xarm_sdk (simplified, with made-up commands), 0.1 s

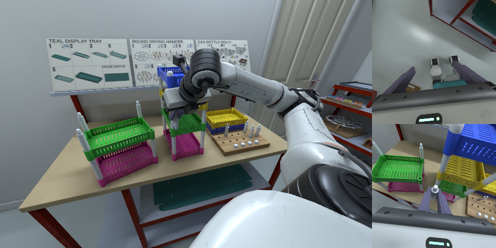R 450 -399 301, 63 -28 -72, -40 -92 0, 18. L 281 117 232, 0 0 -100, 0 -100 0, 128. Base. Head -51 30. Camera 127 -70 530, 55 -67 -50, -77 -63 0
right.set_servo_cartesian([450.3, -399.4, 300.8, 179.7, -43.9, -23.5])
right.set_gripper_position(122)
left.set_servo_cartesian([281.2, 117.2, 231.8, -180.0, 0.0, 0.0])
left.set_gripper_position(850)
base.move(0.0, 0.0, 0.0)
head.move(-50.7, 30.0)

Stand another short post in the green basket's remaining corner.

right.set_servo_cartesian([493.6, -374.3, 311.9, 179.9, -44.5, -23.2])
right.set_gripper_position(2)
left.set_servo_cartesian([281.3, 117.2, 231.9, -180.0, 0.0, 0.0])
base.move(0.2, 0.1, 0.0)
